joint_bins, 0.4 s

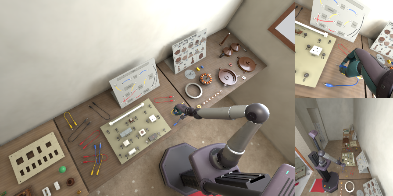R joints 21 32 35 127 30 -11 -31, 462 129 140, -7 21 -98, 99 15 -4, 0, tips 15 37 124, 16 59 125, 6 44 67, -10 41 59, -21 40 54. Torso joints 731. Base. Camera 186 567 1323, 36 -20 -91, -30 -95 9

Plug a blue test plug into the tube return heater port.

21 107 26 119 201 149 72 0 128 128 128 128 128 128 128 128 128 128 128 128 128 128 128 128 128 128 128
